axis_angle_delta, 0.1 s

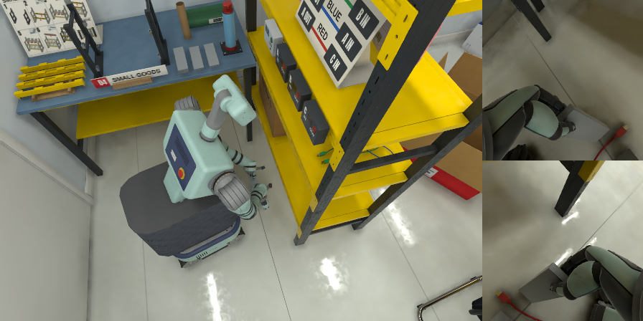R 409 -94 168, 15 42 -90, -9 -90 -43, 9, tips 13 28 104, 16 50 105, 3 50 105. L 432 95 169, -1 -45 -89, -12 -89 45, 9, tips 13 -28 104, 18 -49 105, 4 -49 105. Base. Camera 46 -641 1829, 20 47 -86, 89 -46 -5

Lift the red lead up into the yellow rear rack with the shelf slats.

right position: 0.5 0.6 -0.6; rotation: 0.13 0.60 0.79 1.3; gripper: 0.0; thumb: 0.2 1.8 -0.7; index: 0.0 -1.3 -0.5; middle: 0.1 -0.6 -0.3
left position: 0.2 -0.9 -0.6; rotation: -0.06 0.76 -0.65 1.5; gripper: 0.0; thumb: 0.2 -1.9 -0.7; index: -0.1 1.1 -0.5; middle: 0.0 0.8 -0.4
base: 0.0 0.0 0.0
